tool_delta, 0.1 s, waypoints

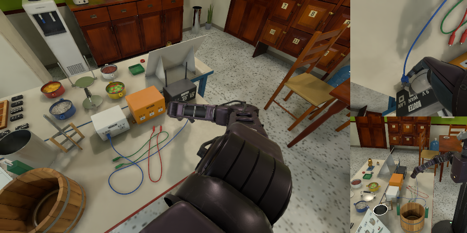R 70 617 533, 62 33 71, -47 88 0, 2, tips 14 28 104, 14 48 105, 6 38 52, -9 36 47, -18 35 43. Base. Head -52 51. Camera 687, 0 78 63, 100 0 0

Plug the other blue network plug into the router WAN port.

R483507505507483481498t502521492i503479490m500500501r500500500l501499501 B500500500 E504499
